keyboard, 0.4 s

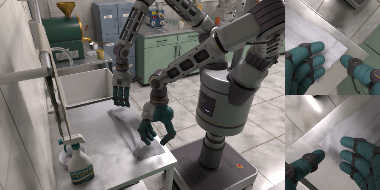R -126 752 1168, 1 100 0, -22 0 -98, 38, tips 0 -34 232, 37 32 234, 0 32 235, -37 32 235. L 73 754 799, 0 100 0, 88 0 -47, 38, tips 0 35 232, 37 -32 235, 0 -32 235, -37 -32 235. Camera 1695, 0 52 86, 100 0 0

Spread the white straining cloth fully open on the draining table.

R> a1 f2 e5 x1 L> d2 f2 q5
